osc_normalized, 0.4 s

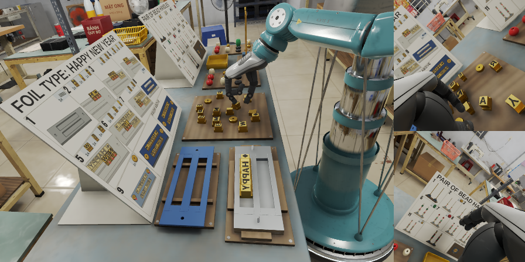R 464 -89 320, 0 0 -100, 100 0 0, 96, tips 15 -12 123, 21 106 124, 4 106 125. L 332 221 49, 1 0 -100, -97 -25 -1, 8, tips 15 -30 124, 15 -64 125, 6 -43 73. Base. Camera 170 822 379, 38 -73 -56, -92 -38 -13

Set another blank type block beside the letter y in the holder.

[0.000, 0.000, 0.000, 0.000, 0.000, 0.000, -1.00, 0.000, 0.000, 0.000, 0.000, 0.000, 0.000, 0.000, 0.000, 0.000, 0.155, 0.042, -0.021, 0.001, 0.000, -0.036, 0.75, 0.000, 0.000, 0.000, 0.000, 0.000, 0.000, 0.000, 0.000, 0.000, 0.000, 0.000, 0.000]
